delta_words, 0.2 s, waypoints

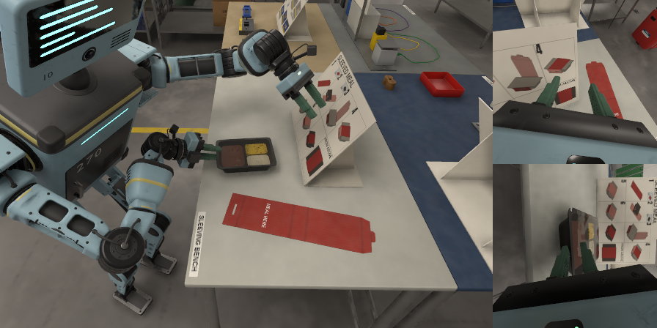R -94 685 743, 80 46 39, 42 -89 20, 22. L 202 477 704, 64 64 -42, -54 0 -84, 55. Base. Camera 1593, 1 70 71, 100 -1 0

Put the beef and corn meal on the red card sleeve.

R up 3 near 1 tipaway 2 tipright 4 close 9 L right 0
